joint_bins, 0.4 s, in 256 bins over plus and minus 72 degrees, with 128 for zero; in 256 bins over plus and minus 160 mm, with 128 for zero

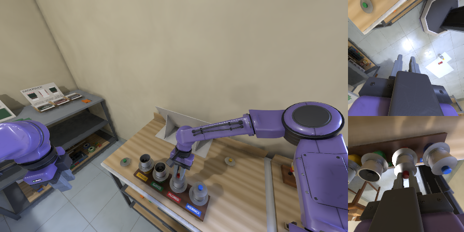R joints 124 29 47 109 -29 -70 108, 421 -89 171, -21 16 -96, -60 -80 0, 18. L joints 153 72 43 125 -31 -114 1, 391 298 303, 0 0 -100, -99 -14 0, 21. Torso joints 760. Base. Camera 136 -15 713, 80 -14 -58, -18 -98 0

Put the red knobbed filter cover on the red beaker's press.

128 128 128 128 128 128 128 91 128 128 128 128 128 128 128 58 128 128 128 128
